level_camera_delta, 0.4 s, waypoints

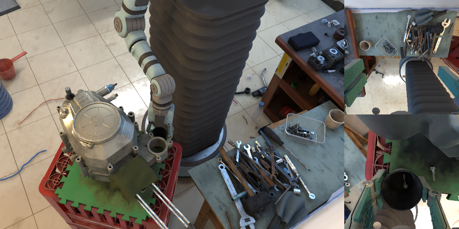R 2 950 542, -3 97 -26, -99 0 12, 54. L 612 610 568, 0 100 0, -86 0 -51, 120. Camera 1740, 4 83 56, 100 -5 0

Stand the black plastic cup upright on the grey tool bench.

R551474493500492500496 L500500500
